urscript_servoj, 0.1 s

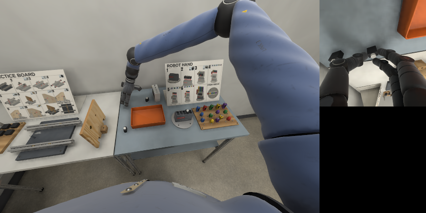R joints 106 -1 -116 92 -41 23 7, 659 312 36, -18 34 -92, -98 -8 16, 18, tips 0 -24 177, 15 22 179, -15 10 178. Torso joints 580. Base. Camera 135 6 612, 65 6 -75, 9 -100 0
servoj([1.8507, -0.0097, -2.0296, 1.6139, -0.7125, 0.4041, 0.1215])
rq_move(225)
set_thumb([0.000, -0.024, 0.177])
set_index([0.015, 0.022, 0.179])
set_middle([-0.015, 0.010, 0.178])
set_torso([0.580])
set_base([0.000, 0.000, 0.0000])

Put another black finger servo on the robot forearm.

rq_move(239)
set_thumb([0.000, -0.017, 0.175])
set_index([0.015, 0.016, 0.177])
set_middle([-0.015, 0.007, 0.176])
set_base([0.000, 0.000, -0.0001])
